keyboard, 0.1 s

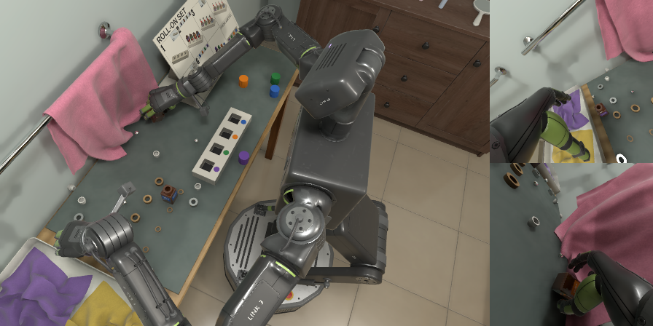R -255 1002 760, -44 88 20, -79 -26 -56, 65, tips 15 7 124, 24 87 126, 7 87 125, -10 40 66, -21 39 60. L -299 807 231, 0 100 0, 97 0 -25, 96, tips 15 12 123, 21 -106 124, 4 -106 125, -13 -107 122, -28 -104 102. Base. Camera 1836, 5 87 49, 100 -6 0

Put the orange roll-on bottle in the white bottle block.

R> w1
